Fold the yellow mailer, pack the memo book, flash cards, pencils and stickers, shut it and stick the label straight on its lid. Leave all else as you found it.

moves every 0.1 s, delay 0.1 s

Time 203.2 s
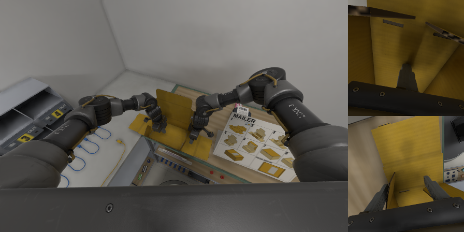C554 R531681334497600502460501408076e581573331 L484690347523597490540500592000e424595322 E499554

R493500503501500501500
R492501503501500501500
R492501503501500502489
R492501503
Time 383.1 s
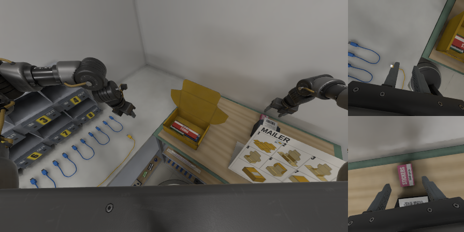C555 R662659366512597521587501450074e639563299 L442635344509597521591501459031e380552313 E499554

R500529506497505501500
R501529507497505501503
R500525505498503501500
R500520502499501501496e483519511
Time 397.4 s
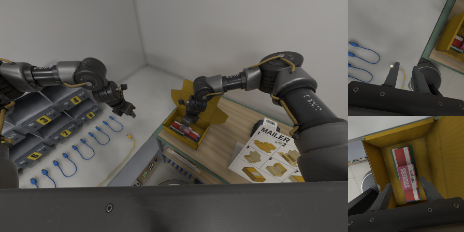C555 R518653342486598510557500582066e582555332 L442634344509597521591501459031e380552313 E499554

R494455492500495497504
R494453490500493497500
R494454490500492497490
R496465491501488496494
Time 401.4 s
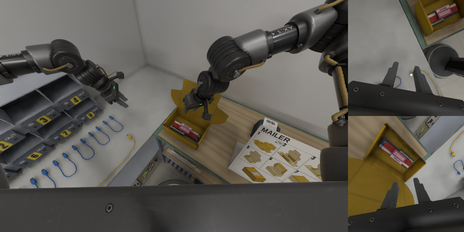C555 R520615338479595525410491457036e590524325 L436623356532594513526504403038e371545305 E499554

R503501502505480498500 L498494505502511499495
R502501502505480498500 L497494505502512499500
R502500503504481498500e511502497 L497494505501512499496
R502500503504481499500 L497495505501511500500
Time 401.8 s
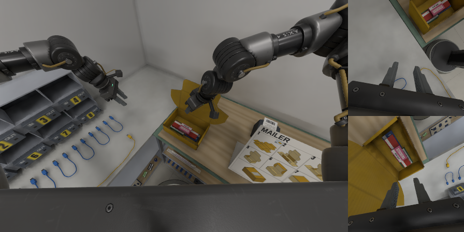C555 R520615339475594524425497434036e595526324 L435621358535593510510506401034e372543305 E499554

R503500502504480499500 L497495505501511500500
R503501502505480499500 L498495504502511499500
R502501502505480498500 L498495504502512499500
R502501502505480498500 L497495504501512499500
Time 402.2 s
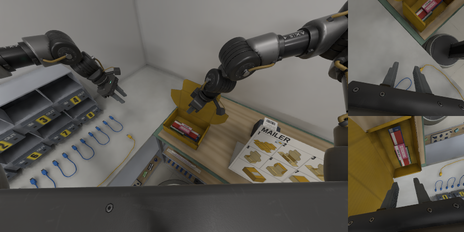C555 R521615340470593523445502417036e599528323 L434619360537593506495508400035e373542306 E499554

R502500502504480498500 L496495505501511499500
R502501502504480499500e509502497 L497495505501511499500
R501500502504482499500 L498495505502511499500
R502500501503488499500 L499496503501507500500
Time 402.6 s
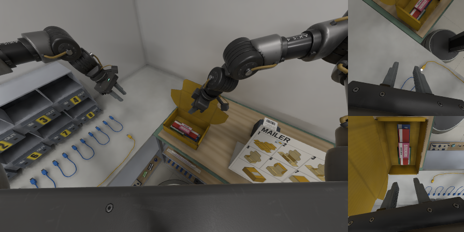C555 R522616341467592519469509405036e603529322 L433617362539592501480510403035e376540307 E499554

hold
R500500500
L500500500500500500500
L500500500
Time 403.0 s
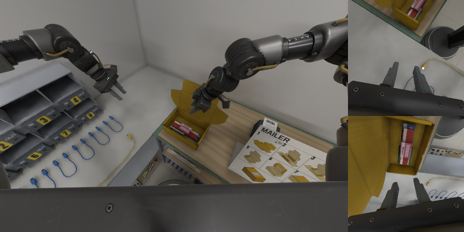C555 R522616341466592519476511403036e603530322 L432616362539592500476511404035e376540308 E499554

B500500496
B500500484
B500500466
R502500500 L503500500 B500500449
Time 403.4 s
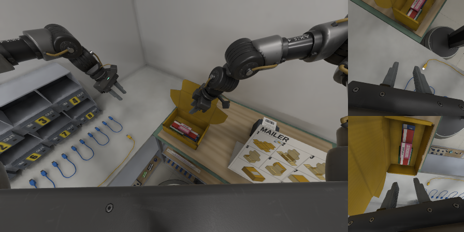C555 R522616341466592519476511403036e605530321 L432617362539592500476511404035e378540310 E499554

R504500500 B500500437
L504499501 B500500431
B500500431
B500500435
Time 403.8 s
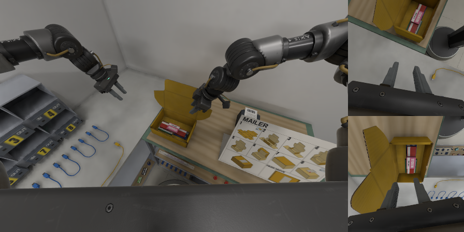C555 R522616341466592519476511403036e606530319 L433617362539592500476510404035e378540311 E499554

B500500445
B500500459
R499500500 L499500499 B500500478
R498500500 L498500499
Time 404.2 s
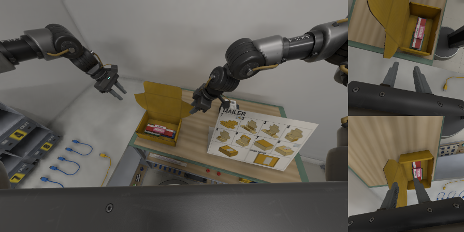C555 R522616341466592519476511403036e603530322 L432616363539592500476510404035e376540309 E499554

R497500500 L496500499
hold
hold
hold
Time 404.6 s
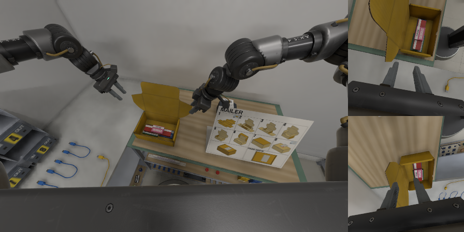C555 R522616341466592519476511403036e604530322 L432617362539592500476511404035e377540308 E499554

hold
R502502508497500501500 L503502509497500501500
R503504516494500502500 L504505517493500502500
R505507523491500502500 L507507524491500502500
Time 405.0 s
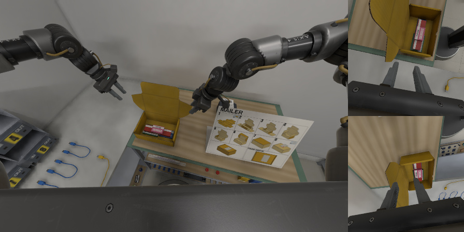C554 R522616343465592517476509403036e604531323 L433617365538592498476508403035e381539312 E499554

R508508524491500502500 L509507524491500502500
R508507524491500502500 L509506523492500503500
R506505522492500502500 L507506522492500503500e561498527
R505505521492500502500 L506507522491500503500
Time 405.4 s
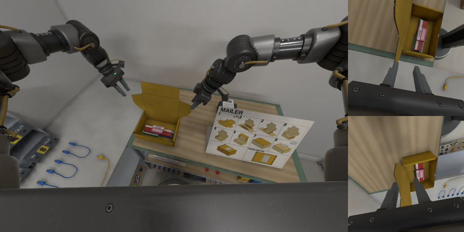C555 R524620352463593505476496403036e604535323 L435619373535593487476496403035e401539322 E499554

R504506520492501502494 L506507523492500502494e573512522
R500512514 L508509515
R496515506498500501493 L507513505499500501488
R491516500 L505517496
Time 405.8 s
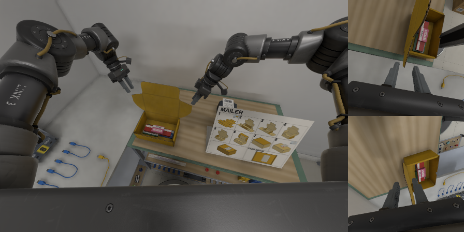C555 R525623358461592497476486404024e600538325 L438622380533592478476486404024e419543328 E499554

R490515497 L503518494
R494510498 L502511496
R499505500
hold
